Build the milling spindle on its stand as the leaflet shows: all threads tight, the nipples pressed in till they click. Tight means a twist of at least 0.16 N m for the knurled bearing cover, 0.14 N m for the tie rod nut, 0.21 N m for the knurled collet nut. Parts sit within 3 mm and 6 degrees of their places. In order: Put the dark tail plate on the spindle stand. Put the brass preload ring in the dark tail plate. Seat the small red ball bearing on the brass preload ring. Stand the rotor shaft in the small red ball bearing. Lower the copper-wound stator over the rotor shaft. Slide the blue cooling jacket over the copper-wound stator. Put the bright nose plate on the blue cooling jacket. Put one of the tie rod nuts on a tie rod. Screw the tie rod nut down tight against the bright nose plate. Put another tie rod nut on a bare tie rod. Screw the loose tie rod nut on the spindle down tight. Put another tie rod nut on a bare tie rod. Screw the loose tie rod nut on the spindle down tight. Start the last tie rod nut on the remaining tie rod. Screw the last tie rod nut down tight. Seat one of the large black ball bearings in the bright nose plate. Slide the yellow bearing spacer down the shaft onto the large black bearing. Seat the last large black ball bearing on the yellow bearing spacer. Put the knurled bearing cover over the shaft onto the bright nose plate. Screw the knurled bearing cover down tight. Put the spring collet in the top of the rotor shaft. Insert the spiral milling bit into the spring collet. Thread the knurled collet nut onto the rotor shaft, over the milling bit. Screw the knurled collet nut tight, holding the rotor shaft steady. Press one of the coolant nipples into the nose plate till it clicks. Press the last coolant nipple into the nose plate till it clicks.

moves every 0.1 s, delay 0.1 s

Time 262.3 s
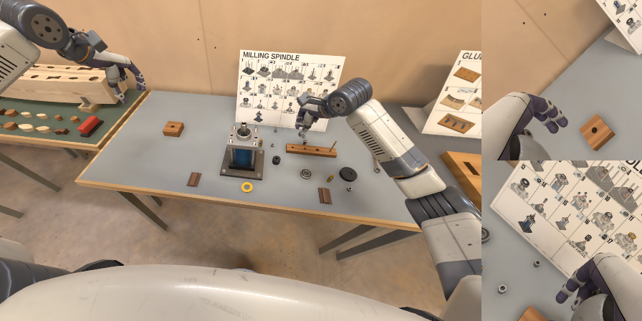C552 R556608370487599498491500600012t515528625i515565626m506544574r490540566l479539560e612590285 L417572372500600500471500404061t515491624i524416625m506415625r490460566l478461560e373550281

R471528512500500503500 L481500504
R475528510501499502500 L492500502
R479525508
R486519505500500501500
R492511503500500501500
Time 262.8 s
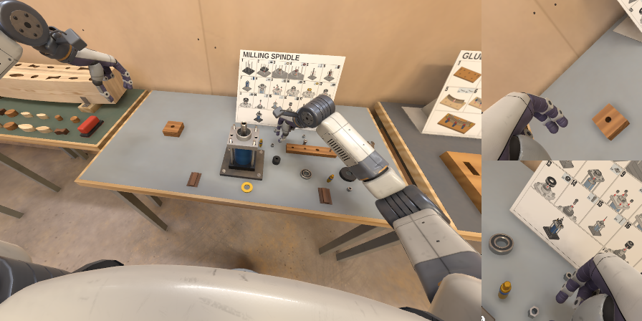C552 R541622376484599498490500599012t515528625i515565626m506544574r490540566l479539560e601597288 L408572374500600500471500404061t515491624i524416625m506415625r490460566l478461560e372550279

hold
hold
hold
R499505500
R497511500500499500500
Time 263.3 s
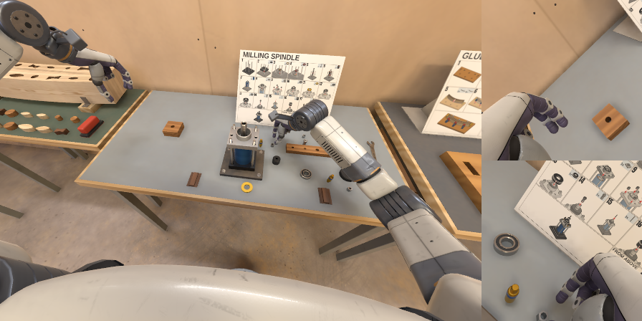C552 R539625376483599498490500599012t515528625i515565626m506544574r490540566l479539560e599598289 L408572374500600500471500404061t515491624i524416625m506415625r490460566l478461560e372550279

R495516499
R495517499500499500500e499504497
R497513500
R499508500
hold
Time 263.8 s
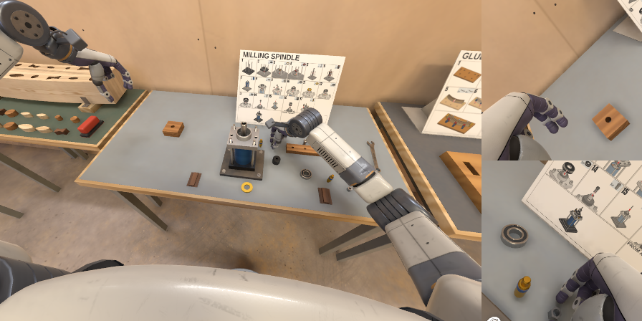C552 R537632376483599498489500599012t515528625i515565626m506544574r490540566l479539560e598600288 L408572374500600500471500404061t515491624i524416625m506415625r490460566l478461560e372550279

hold
hold
Rt500506500i500495500
hold
Rt500506500i500494500
Rt500506500i501494500
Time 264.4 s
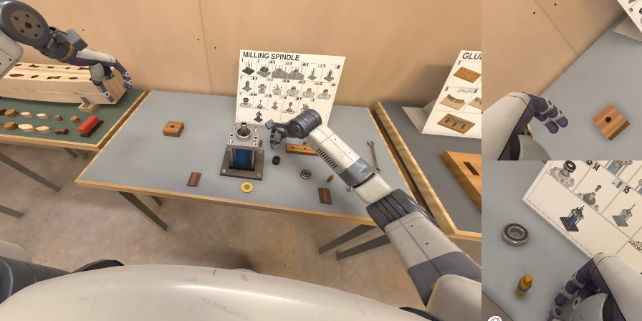C552 R537633376483599498489500599005t515533625i515561626m506544574r490540566l479539560e598601287 L408572374500600500471500404061t515491624i524416625m506415625r490460566l478461560e372550279

Rt500505500i501494500
Rt501503499i501496499
Rt501509496i501491496m500500498r500500498l500501498
Rt501514494i502486494m500500497r500500497l501500497
Rt501515495m500500497r500500497l501500497
